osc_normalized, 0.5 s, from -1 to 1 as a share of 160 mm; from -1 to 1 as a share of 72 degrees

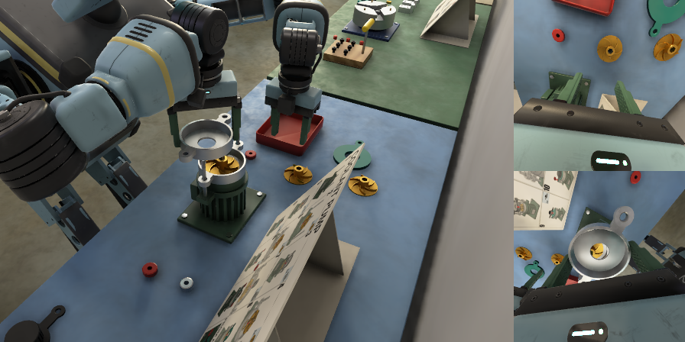R 412 -74 235, 1 0 -100, -75 -66 -1, 99. L 496 133 144, -1 -1 -100, 100 1 -1, 60. Base. Camera 793 -614 707, -34 68 -65, 88 47 3

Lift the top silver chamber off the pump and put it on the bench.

[-0.033, -0.727, -0.032, 0.000, 0.000, 0.000, -0.63, -0.243, -0.475, 0.451, 0.000, 0.000, 0.000, -0.09, 0.000, 0.000, 0.000]
